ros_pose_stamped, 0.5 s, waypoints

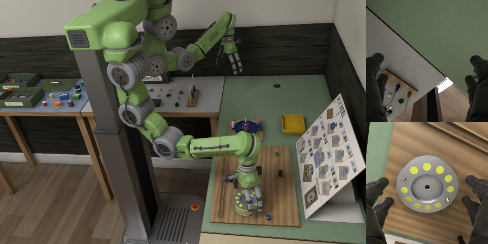R 476 -298 52, 0 0 -100, -45 89 0, 117, tips 18 -66 147, 18 67 146, -18 67 146, -18 -66 146. L 333 485 179, 0 0 -100, 70 -71 0, 126, tips 18 74 147, 18 -74 147, -18 -74 147, -18 74 147. Base. Camera 538 -1178 1041, -24 78 -58, 97 21 -12
right_pose: {position: {x: 0.4757, y: -0.2976, z: 0.0519}, orientation: {x: -0.233, y: 0.973, z: 0.002, w: 0.001}}
right_gripper: {position: 0.1170}
right_thumb: {thumb_x: 0.0182, thumb_y: -0.0664, thumb_z: 0.1468}
right_index: {index_x: 0.0184, index_y: 0.0667, index_z: 0.1463}
right_middle: {middle_x: -0.0184, middle_y: 0.0666, middle_z: 0.1464}
right_ring: {ring_x: -0.0184, ring_y: -0.0661, ring_z: 0.1464}
left_pose: {position: {x: 0.3327, y: 0.4848, z: 0.1792}, orientation: {x: 0.925, y: 0.380, z: 0.000, w: 0.001}}
left_gripper: {position: 0.1261}
left_thumb: {thumb_x: 0.0184, thumb_y: 0.0740, thumb_z: 0.1466}
left_index: {index_x: 0.0184, index_y: -0.0741, index_z: 0.1465}
left_middle: {middle_x: -0.0184, middle_y: -0.0741, middle_z: 0.1465}
left_ring: {ring_x: -0.0184, ring_y: 0.0741, ring_z: 0.1465}
base: {forward: 0.0000, left: 0.0000, turn_left: 0.000}

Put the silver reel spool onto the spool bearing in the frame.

right_pose: {position: {x: 0.4759, y: -0.2967, z: 0.0284}, orientation: {x: -0.228, y: 0.974, z: 0.002, w: -0.001}}
right_gripper: {position: 0.1156}
right_thumb: {thumb_x: 0.0182, thumb_y: -0.0654, thumb_z: 0.1469}
right_index: {index_x: 0.0184, index_y: 0.0646, index_z: 0.1463}
right_middle: {middle_x: -0.0184, middle_y: 0.0652, middle_z: 0.1464}
right_ring: {ring_x: -0.0184, ring_y: -0.0648, ring_z: 0.1464}
left_pose: {position: {x: 0.3329, y: 0.4847, z: 0.1791}, orientation: {x: 0.925, y: 0.380, z: 0.000, w: 0.001}}
base: {forward: 0.0002, left: 0.0001, turn_left: 0.000}
